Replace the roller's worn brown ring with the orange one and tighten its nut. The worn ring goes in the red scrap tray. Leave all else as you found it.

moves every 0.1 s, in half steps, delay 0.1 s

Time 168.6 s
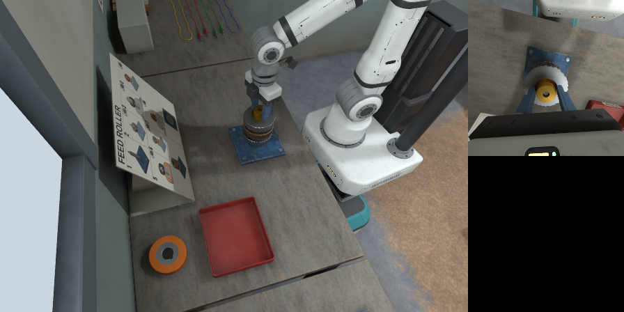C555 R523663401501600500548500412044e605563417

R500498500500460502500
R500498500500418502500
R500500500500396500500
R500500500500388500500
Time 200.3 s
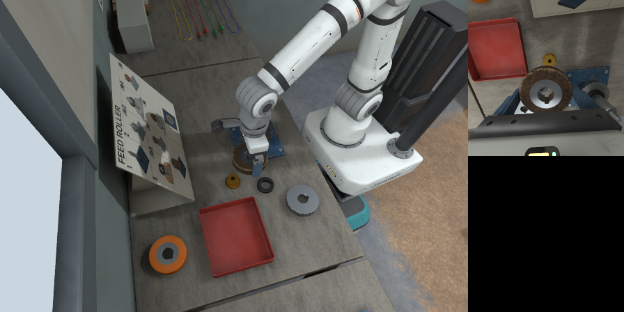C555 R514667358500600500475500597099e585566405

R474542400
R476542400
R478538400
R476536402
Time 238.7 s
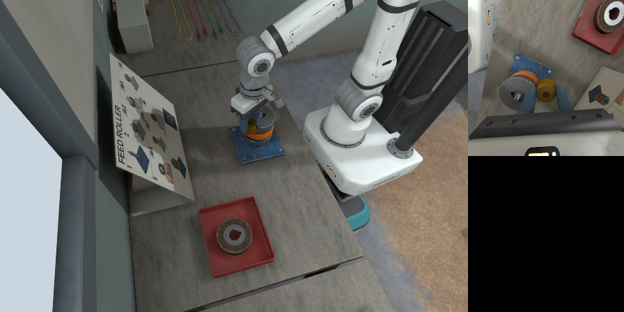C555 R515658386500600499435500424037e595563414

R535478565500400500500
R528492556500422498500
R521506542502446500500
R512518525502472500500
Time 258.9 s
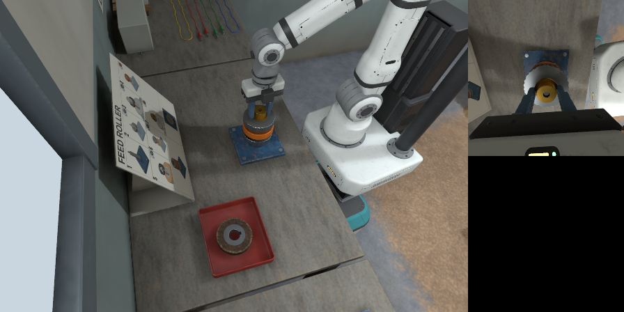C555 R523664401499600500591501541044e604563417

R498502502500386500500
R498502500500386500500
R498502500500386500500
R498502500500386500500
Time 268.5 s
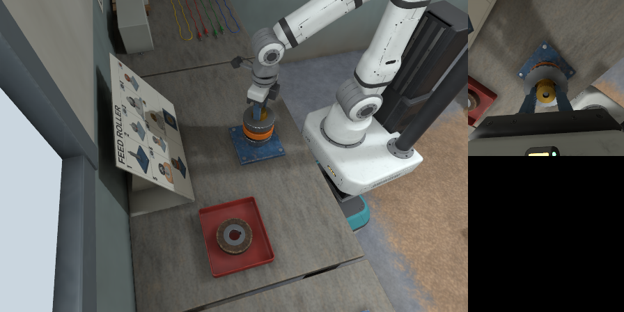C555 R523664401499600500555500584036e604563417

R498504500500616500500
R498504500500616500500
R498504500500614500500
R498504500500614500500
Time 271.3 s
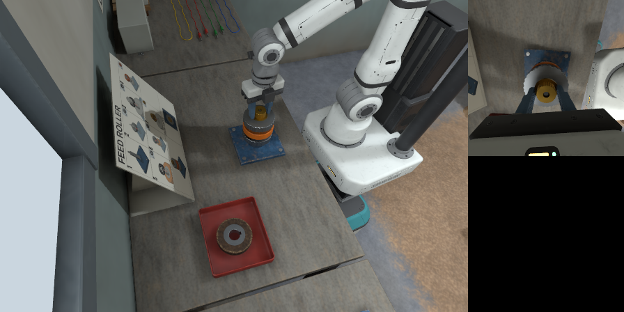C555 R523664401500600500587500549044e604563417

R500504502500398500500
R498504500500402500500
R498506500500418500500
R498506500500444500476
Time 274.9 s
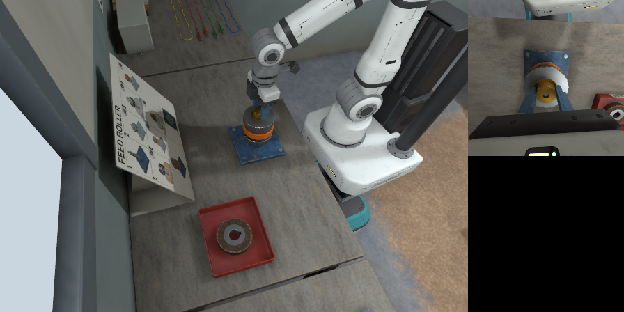C555 R523664401500600501540500409043e604563417

R498506500500426500500
R500504500500404500500
R500502500500392500500
R500500500500390500500
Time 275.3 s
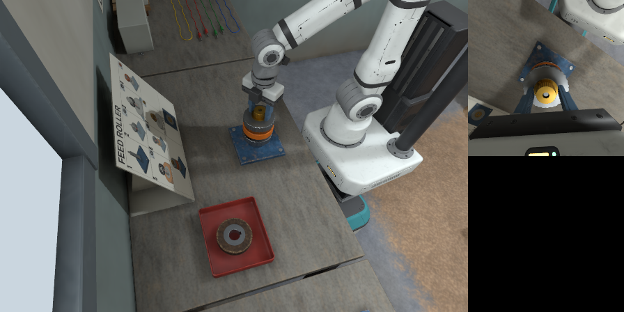C555 R523665401500600501584500446048e604563417

R500502500500390500495
R500502500500390500500
R500502500500390500500
R500500500500390500500
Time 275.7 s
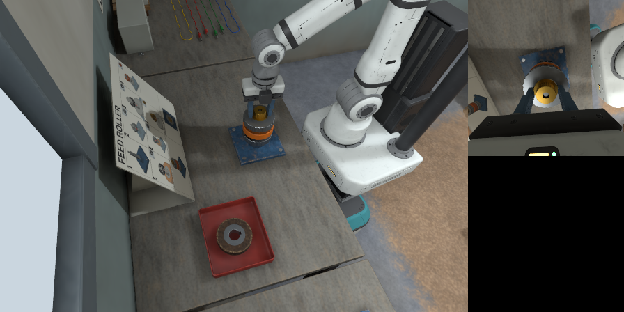C555 R523665401499600501597500524048e604563417

R500500500500392500500
R500502500500392500500
R500500500500390500500
R500500500500390500500
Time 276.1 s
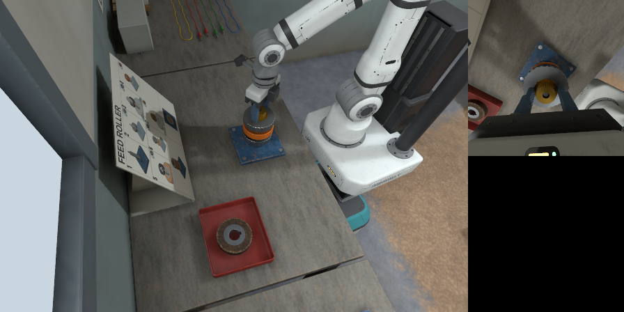C555 R524665401499600500551501586048e604563417

R498500500500390500500
R498500500500390500500
R498502500500390500500
R500502500500390500500
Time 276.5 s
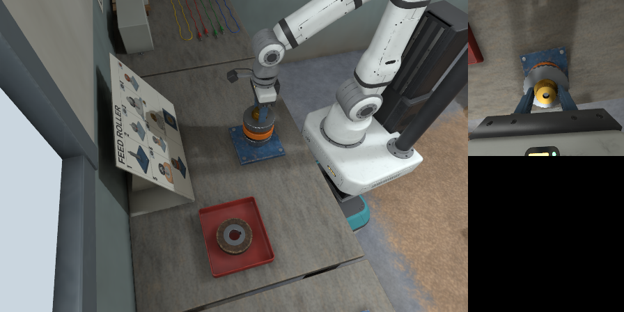C555 R524665401500600499472501596047e604563417

R500502500500392500500
R500502500500392500500
R498502500500390500500
R498502500500390500500
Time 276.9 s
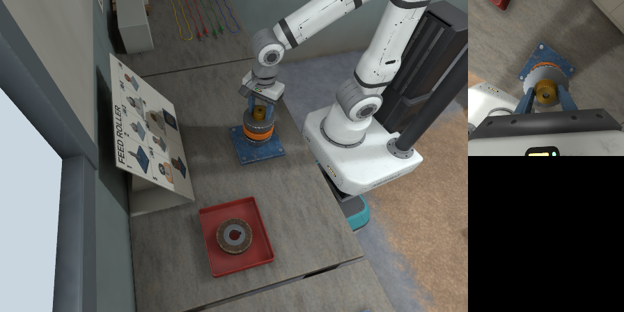C555 R523665401500600499412501547047e604563417

R498502500500390500500
R498502500500390500500
R498502500500390500500
R500502500500394500500
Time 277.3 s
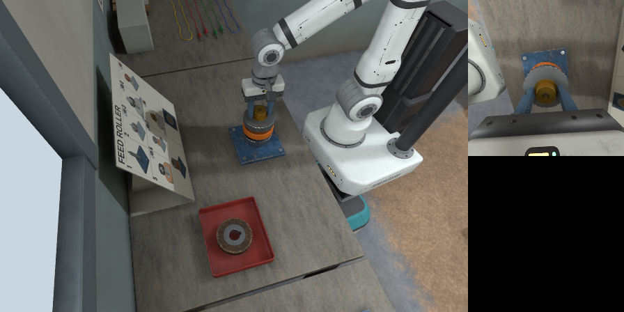C555 R523665401501600499405501469047e604563417

R500502500500414500500
R500502500500440500490
R498502500500488500500
R498502500500534500500
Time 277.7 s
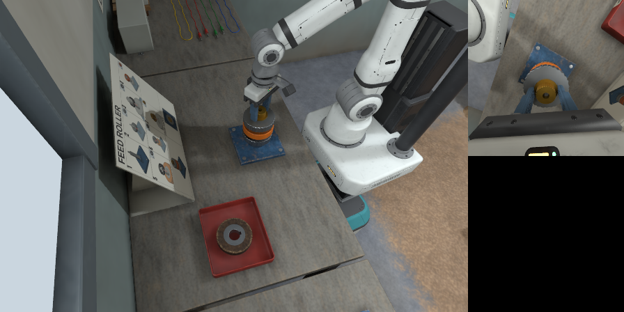C555 R523665401501600500435501424047e604563417

R498502500500574500500
R498502500500598500500
R498502500500610500500
R498502500502612500500
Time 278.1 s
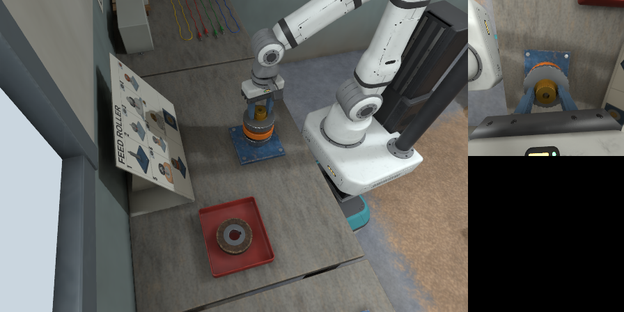C555 R523665401501600499405501470047e604563417

R498502500502612500500
R498502500500612500500
R498502500500612500500
R498502500500612500500
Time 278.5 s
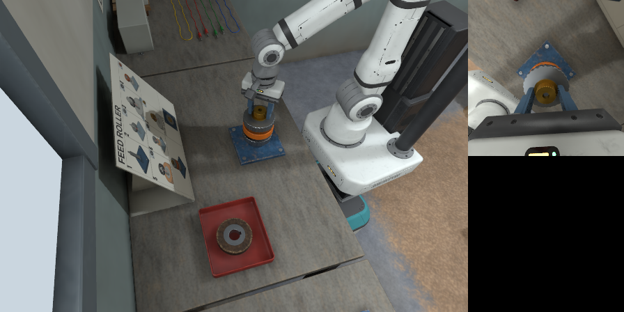C555 R523665401500600500412501548047e604563417

R498502500500612500500
R498502500500612500500
R498502500500612500500
R498502500500612500500
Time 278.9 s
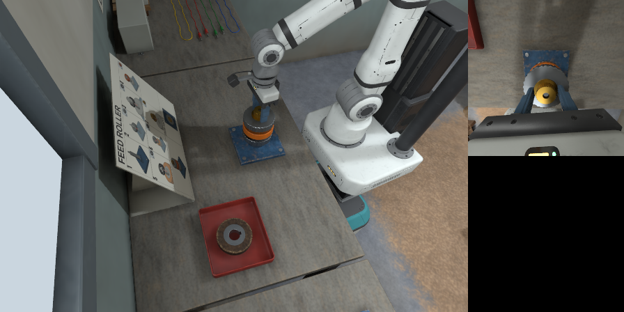C555 R524665401500600500474500596047e604563417

R498502500500614500500
R500502500500614500500
R500502500500612500500
R500502500502612500500
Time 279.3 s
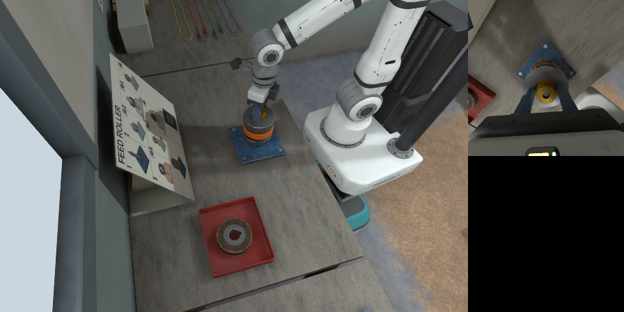C555 R523665401500600500552500585047e604563417

R500502500502612500500
R500500500500610500500
R498500500500610500500
R498500500500610500500
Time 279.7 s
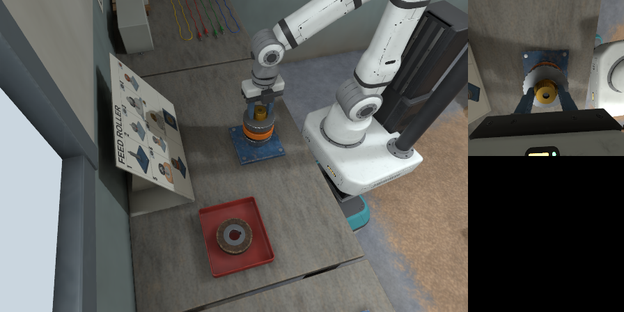C555 R523665401500600500598500521047e604563417

R498500500500610500500
R498500500500610500500
R498500500500610500500
R498500500500606500500
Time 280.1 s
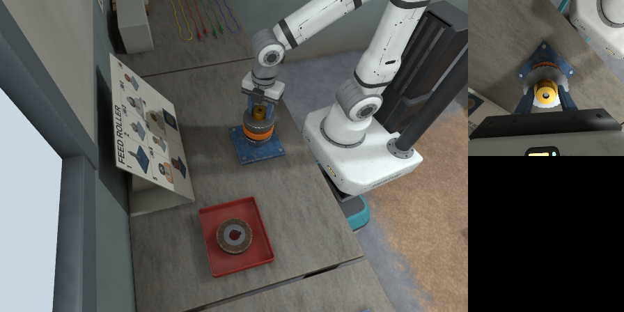C555 R523665401500600500583500444047e604563417

R498500500500586500500
R498500500500562500500
R498500500500534500500
R498500500500514500500
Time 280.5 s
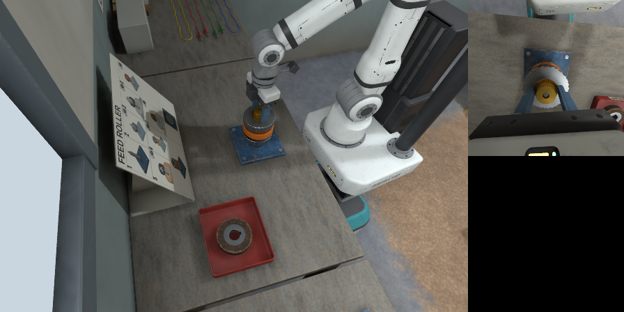C555 R523665401500600500540500408047e604563417

hold
hold
R498500500500472500514
R498498500500442500509
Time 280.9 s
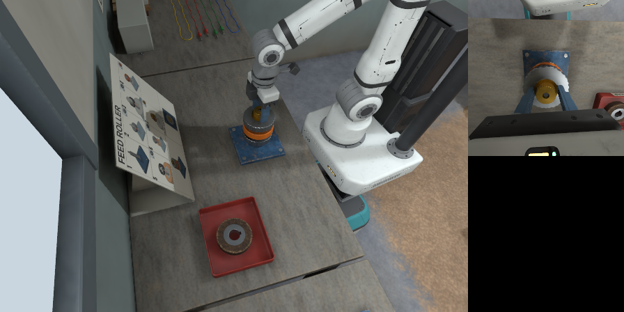C555 R523665401500600500538500408047e604563417

R498498500500414500500
R498496500500394500500
R500496500500386500500
R502496500500386500500
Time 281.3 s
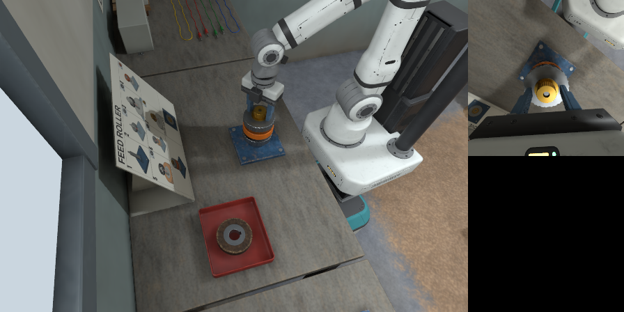C555 R523664401500600501587500451056e604563417

R502496502500388500500
R500496502500388500500
R500496500500386500500
R500498498500386500500
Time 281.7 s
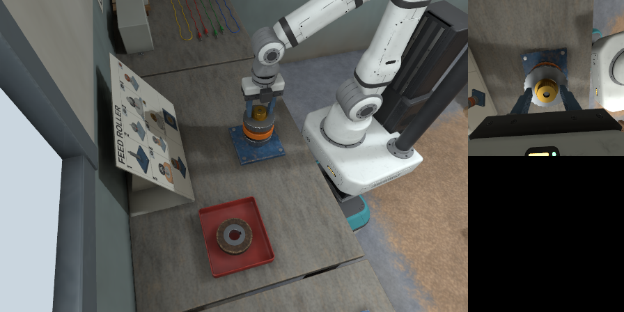C555 R523664401499600500595501532056e604563417

R500498498500386500500
R500500498500386500500
R500500500500386498500
R500500500500388498488
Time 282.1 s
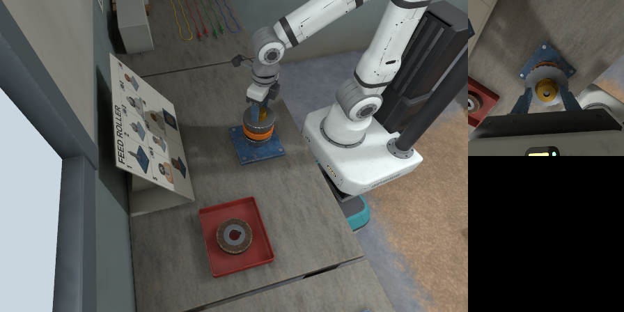C555 R523663401499600500540501592056e605563417

R500500500500388500500
R500500500500386500500
R502500500500386500500
R500500500500386500500
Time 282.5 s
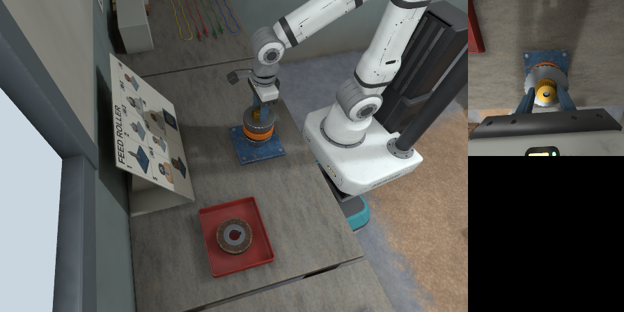C555 R523663401500600499459501591044e604563417

R500498502500386500500
R500498502500386500500
R500500500500388500500
R500502500500388500500
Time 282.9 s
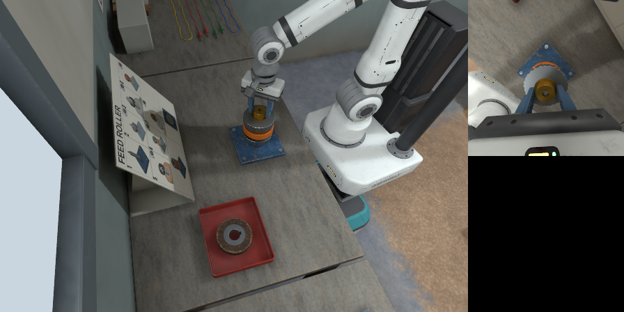C555 R523663401501600500405501530044e604563417

R500502500500386500500
R500500500500386500500
R500500500500386500500
R502498500500386500500
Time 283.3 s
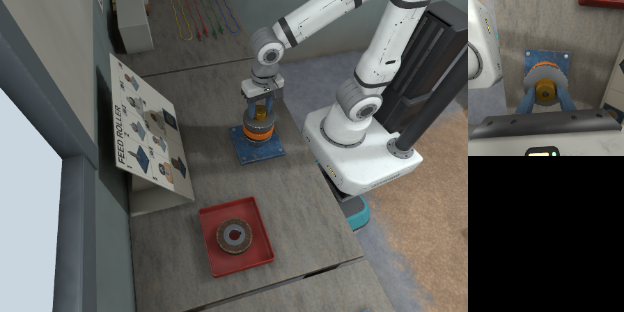C555 R523664401501600500414501450044e604563417

R500500500500386500500
R500500500500390500500
R500500500498406500500
R500498500498434500476
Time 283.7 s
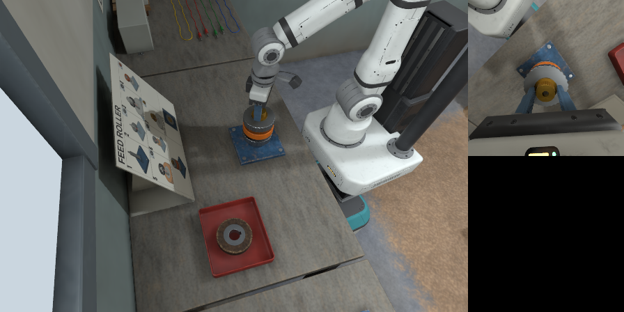C555 R523664401501600501477501403044e604563417

R500498500500488500500
R500500500500540500500
R500500500500580500500
R500500500500604500500
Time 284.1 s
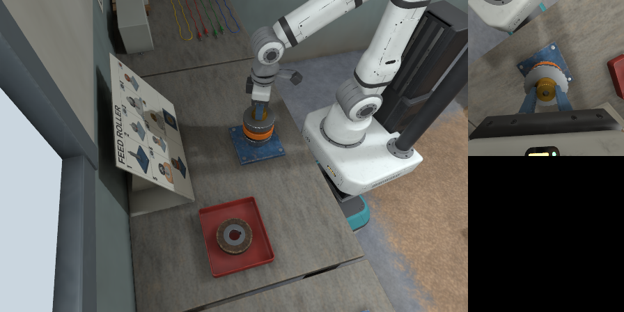C555 R523663401501600500475500403036e604563417

R500500498500612500500
R500500498500614500500
R500500498500614500500
R498500498500614500500
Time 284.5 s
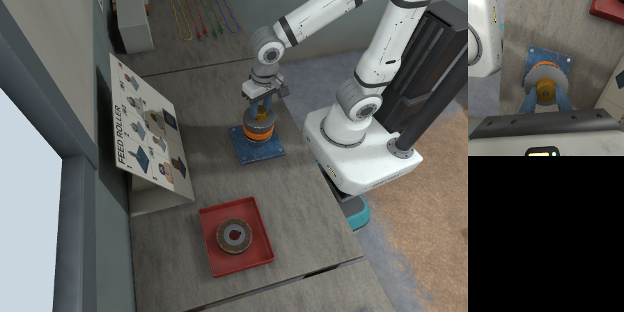C555 R523663402501600500412500452036e604563417

R498500498500614500500
R498500498500614500500
R498500498500614500500
R498500498500612500500
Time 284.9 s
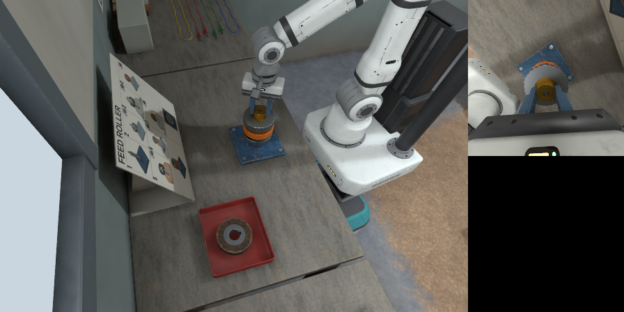C555 R523664402500600499406500533036e605563417

R498500498500612500500
R498500498500614500500
R496500497500614500500
R496500497500614500500
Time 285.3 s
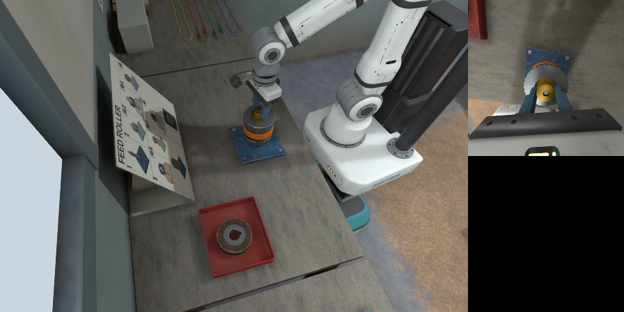C555 R524664401499600499461500592036e605563417

R496500497500614500500
R498500498500614500500
R498500500500614500500
R498500500500614500500
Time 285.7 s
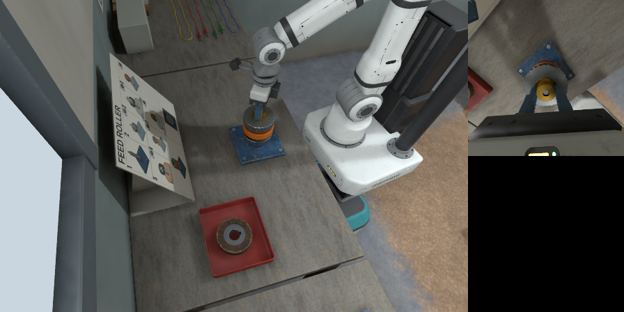C555 R524664401499600500543500591036e605563417

R498500500500614500500
R498500500500612500500
R498500502500612500500
R498500502500614500500
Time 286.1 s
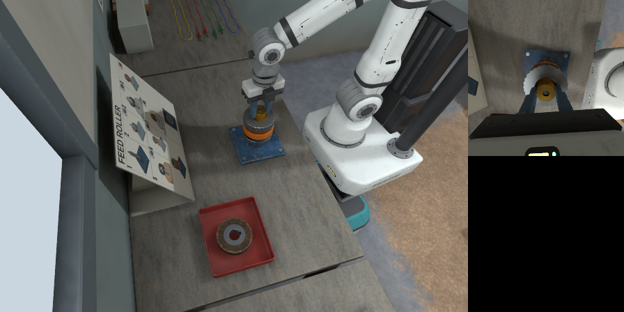C555 R523664401499600500595500530036e605563417

R500500502500614500500
R500500502500614500500
R500500502500614500500
R500500502500610500500
